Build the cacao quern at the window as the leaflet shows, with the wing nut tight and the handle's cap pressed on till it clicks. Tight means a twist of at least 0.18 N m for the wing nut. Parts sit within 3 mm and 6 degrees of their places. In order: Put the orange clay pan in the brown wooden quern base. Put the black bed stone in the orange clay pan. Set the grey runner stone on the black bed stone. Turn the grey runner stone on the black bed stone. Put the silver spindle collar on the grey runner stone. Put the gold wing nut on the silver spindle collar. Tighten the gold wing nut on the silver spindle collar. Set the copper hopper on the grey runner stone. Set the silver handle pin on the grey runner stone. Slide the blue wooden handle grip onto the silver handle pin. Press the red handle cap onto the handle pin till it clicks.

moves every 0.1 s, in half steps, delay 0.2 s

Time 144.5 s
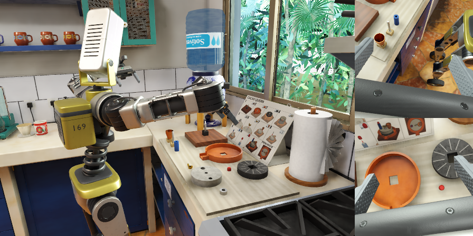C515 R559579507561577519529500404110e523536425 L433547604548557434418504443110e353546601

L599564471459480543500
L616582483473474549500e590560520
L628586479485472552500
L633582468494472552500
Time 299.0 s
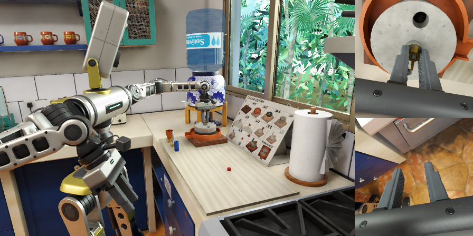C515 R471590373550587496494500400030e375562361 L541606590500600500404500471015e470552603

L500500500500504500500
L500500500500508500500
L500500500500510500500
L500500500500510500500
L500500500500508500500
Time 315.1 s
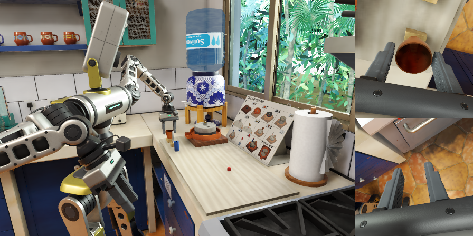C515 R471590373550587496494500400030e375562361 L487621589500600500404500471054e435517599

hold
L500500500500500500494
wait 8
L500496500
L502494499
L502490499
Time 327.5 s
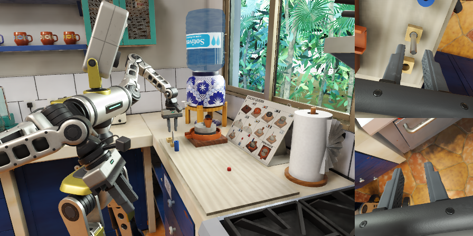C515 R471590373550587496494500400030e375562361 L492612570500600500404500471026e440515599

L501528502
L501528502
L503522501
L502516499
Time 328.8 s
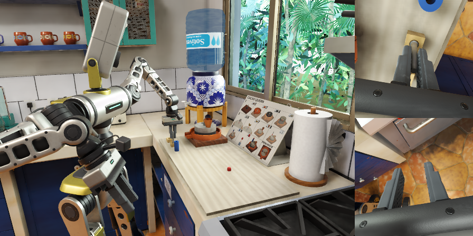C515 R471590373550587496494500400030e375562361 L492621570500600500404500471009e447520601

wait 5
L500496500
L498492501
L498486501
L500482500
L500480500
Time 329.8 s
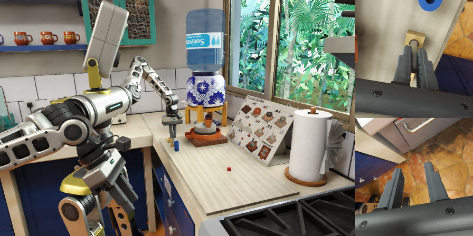C515 R471590373550587496494500400030e375562361 L492620570500600500404500471009e446519600

L499480498
L502480499
L502480499
L500484500
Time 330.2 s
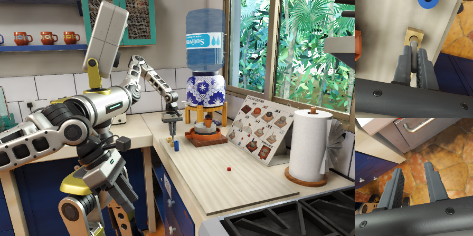C515 R471590373550587496494500400030e375562361 L492616570500600500404500471009e444517599

L500490500
hold
L500498500
hold
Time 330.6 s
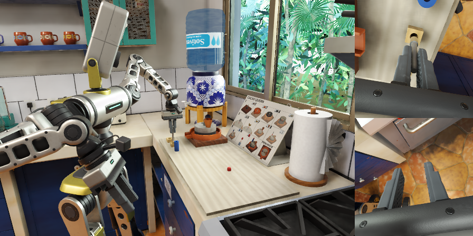C515 R471590373550587496494500400030e375562361 L493613570500600500404500471009e442515599

hold
L502488504
L504474504
L507460505
L511452508
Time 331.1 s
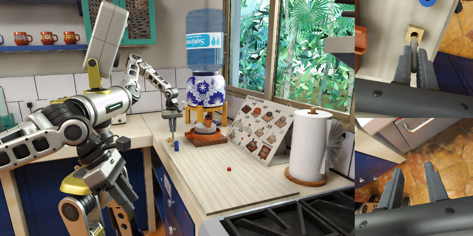C515 R471590373550587496494500400030e375562361 L493611570500600500404500471009e441515599

L512452512
L517456516
L527466523
L536474529
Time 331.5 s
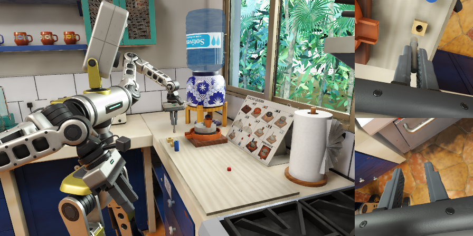C515 R471590373550587496494500400030e375562361 L495601572500600500404500471009e436513597

L541478533
L544480536
L545482538
L543484537
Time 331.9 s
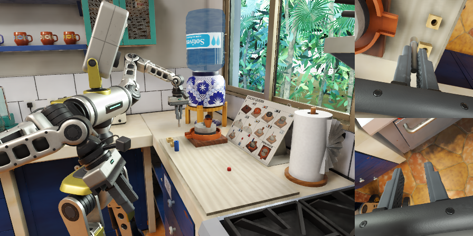C515 R471590373550587496494500400030e375562361 L503595579500600500404500471009e438514598

L544484534
L547486532
L548492530
L550498529
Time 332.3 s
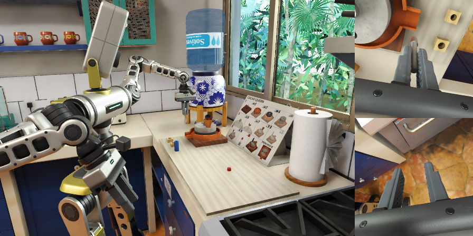C515 R471590373550587496494500400030e375562361 L513591587500600500404500471009e443517600

L552502528
L552504528
L553504525
L552504524
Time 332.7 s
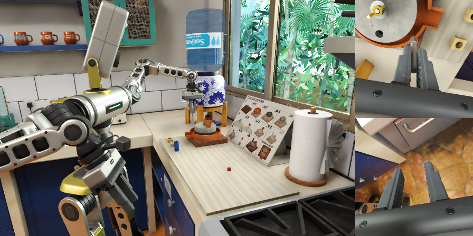C515 R471590373550587496494500400030e375562361 L524591594500600500404500471009e452523601

L547508524
L539514521
L525518514
L512518507
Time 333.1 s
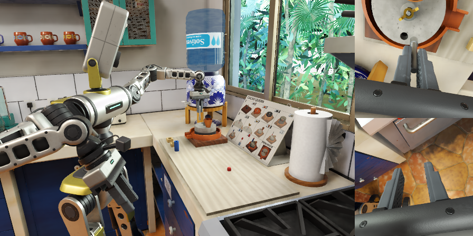C515 R471590373550587496494500400030e375562361 L535592599500600500404500471009e462531602

L505510502
hold
hold
L500502500
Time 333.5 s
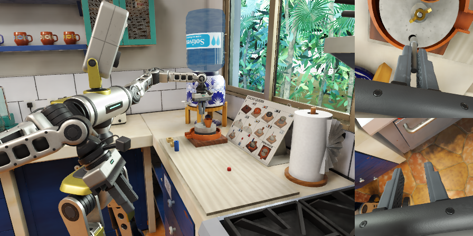C515 R471590373550587496494500400030e375562361 L538595601500600500404500471009e465536603

hold
L501502502
L504504503
L504508503
L501508502
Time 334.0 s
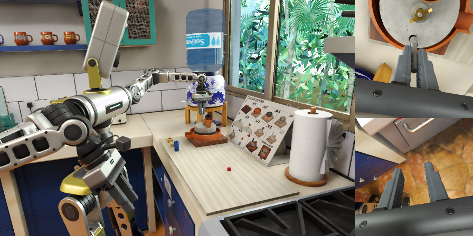C515 R471590373550587496494500400030e375562361 L538596601500600500404500471009e466536603

L500506500
L500506500
L500508500
L500510500
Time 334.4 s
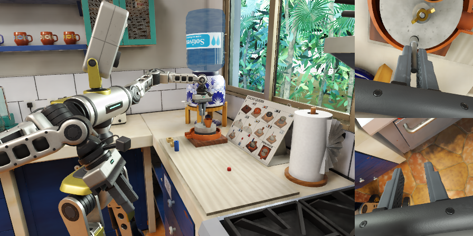C515 R471590373550587496494500400030e375562361 L538597602500600500404500471009e466537603

L500512500
L500510500
L500508500
L500508500
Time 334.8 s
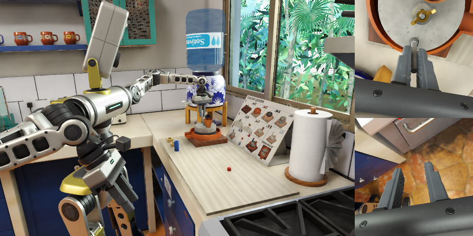C515 R471590373550587496494500400030e375562361 L538600602500600500404500471009e466538603

L500510500
L500510500
L500508500
L500508500
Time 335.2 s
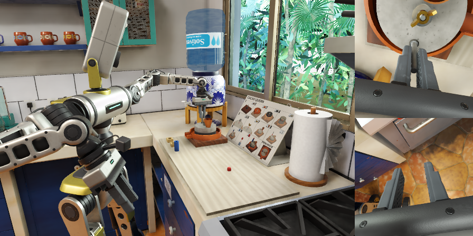C515 R471590373550587496494500400030e375562361 L538602602500600500404500471009e466538603

L500508500
L500510500
L500500500
hold
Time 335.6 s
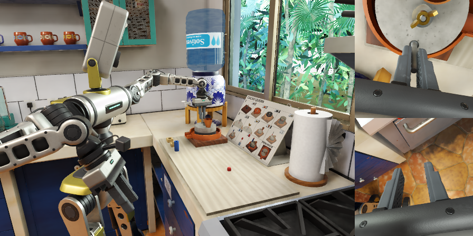C515 R471590373550587497494500400030e375562361 L538603602500600500404500471009e466539603

hold
hold
hold
hold
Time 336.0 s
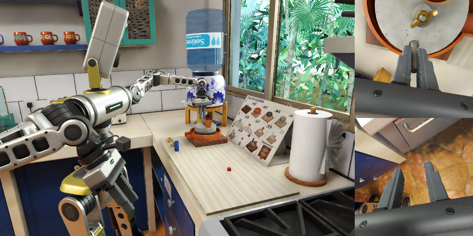C515 R471590373550587496493500400030e375563361 L538603602500600500404500471009e466539603

L500500500500500500535
hold
hold
hold
hold
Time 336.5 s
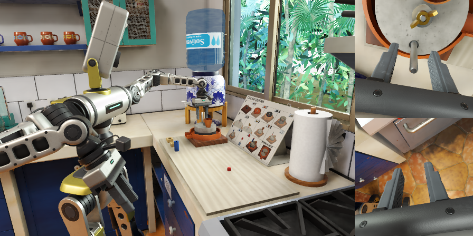C515 R471590373550587496494500400030e375562361 L538603602500600500404500471044e466539603

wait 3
L503488501
L503474501
L500458500
L500446500
L496446496
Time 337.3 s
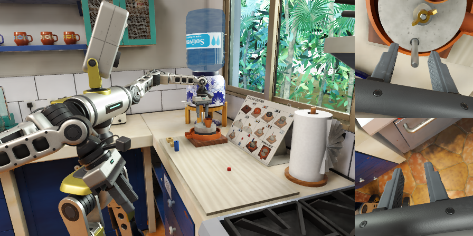C515 R471590373550587496494500400030e375562361 L538599602500600500404500471044e466538603

L488454488500500500506
L478470478
L466488468
L460500460
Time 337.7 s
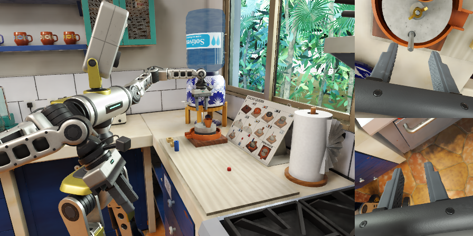C515 R471590373550587496494500400030e375562361 L537588600500600500404501471050e465534602

L456506455
L454508451
L456510451
L458512451
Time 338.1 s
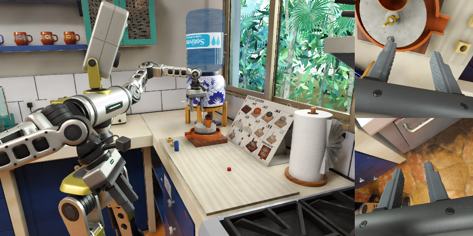C515 R471590373550587496493500400030e375562361 L528588590500600501404501471050e457527602

L459516453
L460522455
L462526454
L465528455
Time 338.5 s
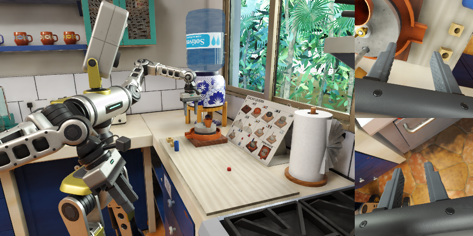C515 R471590373550587496494500400030e375562361 L518591580500600501404501471050e451522601

L465528455
L464528453
L464528453
L462528454
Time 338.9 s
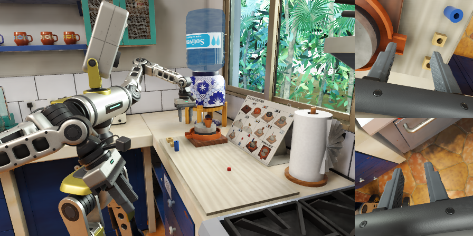C515 R471590373550587496494500400030e375562361 L510597569500600501404501471050e449520601

L462530454
L466534459
L471538463
L475542472
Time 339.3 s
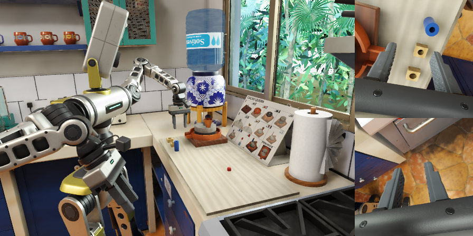C515 R471590373550587496494500400030e375562361 L502604559500600501404501471050e450520601

L481544480
L488538488
L493528495
L496514497
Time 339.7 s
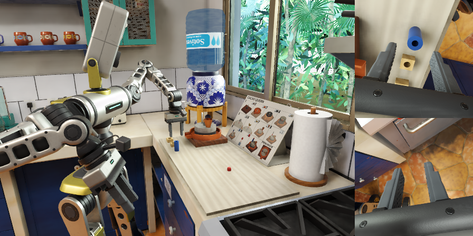C515 R471590373550587496494500400030e375562361 L497614553500600500404500471050e455524601

hold
L500500500
hold
L501502502500500500492
L503506501
L502510499
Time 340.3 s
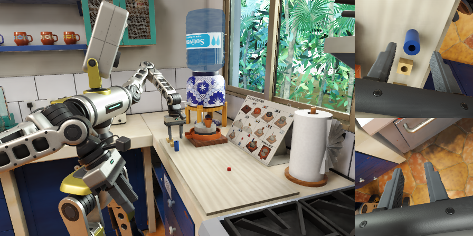C515 R471590373550587496494500400030e375562361 L497616553500600500404500471050e457526602

L502518499
L501522502
L501526502
L500526500
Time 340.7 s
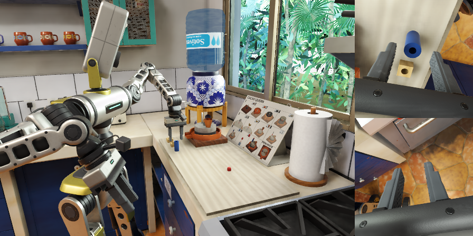C515 R471590373550587496494500400030e375562361 L497619553500600500404500471050e459528602

L501526502
L503524501
L503520501
L502514499
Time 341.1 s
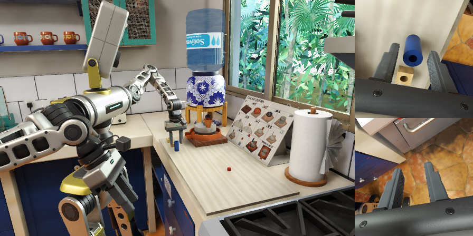C515 R471590373550587496494500400030e375562361 L497625553500600500404500471042e461531603

L500506500
hold
hold
hold
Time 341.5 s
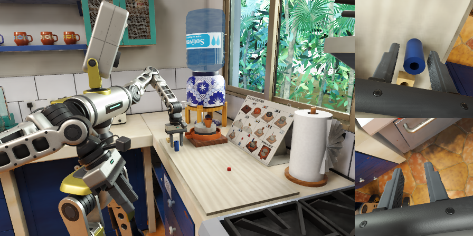C515 R471590373550587496494500400030e375562361 L497628553500600500404500471042e463534603

L500500500500500500493
hold
L500500500500500500493
hold
L500500500500500500493
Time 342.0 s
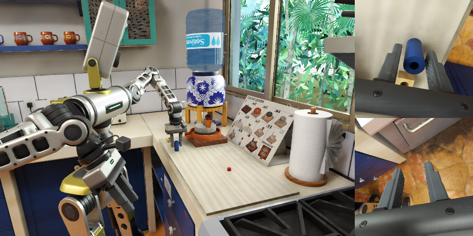C515 R471590373550587496494500400030e375562361 L497628553500600500404500471028e463534603

hold
hold
hold
L500500500500500500493
L500500500500500500504
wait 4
L500488500
L500476500
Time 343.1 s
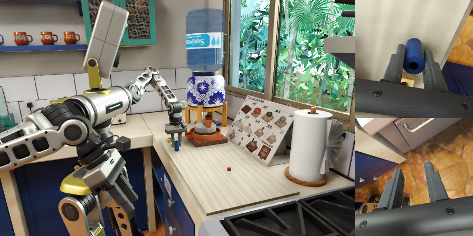C515 R471590373550587496494500400030e375562361 L497628553500600500404500471026e463534603

L503462501
L503450501
L505446506
L508448512
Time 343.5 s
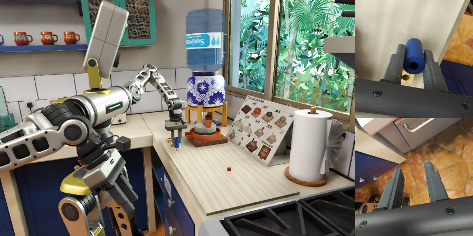C515 R471590373550587496494500400030e375562361 L498621553500600500404501471026e460530602

L514452520
L519456529
L521458534
L522458536
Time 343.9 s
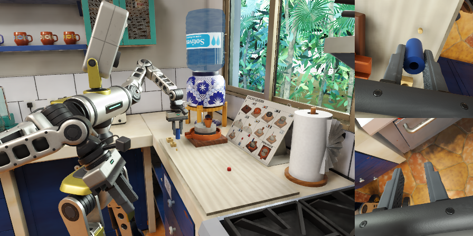C515 R471590373550587496494500400030e375562361 L500610557500600500404500471026e454522601

L525460537
L525462537
L525462537
L527462536
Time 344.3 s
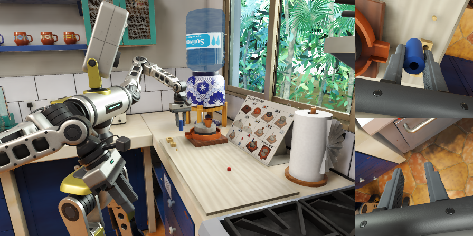C515 R471590373550587496494500400030e375562361 L505601565500600500404500471026e449519600

L526462534
L526464534
L527464536
L527466536
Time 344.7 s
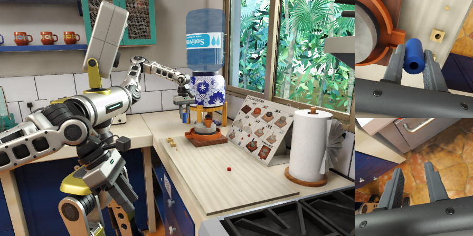C515 R471590373550587496494500400030e375562361 L511592573500600500404500471026e446518600

L529474537
L534480537
L537486540
L542490540
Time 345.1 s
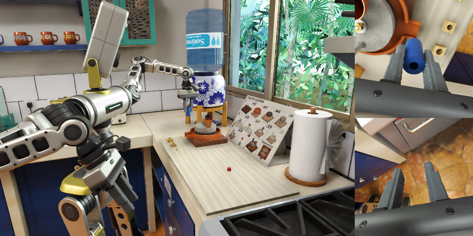C515 R471590373550587496494500400030e375562361 L518585582500600500404500471026e449519600

L543492541
L543492541500500500500
L542492540
L540494540
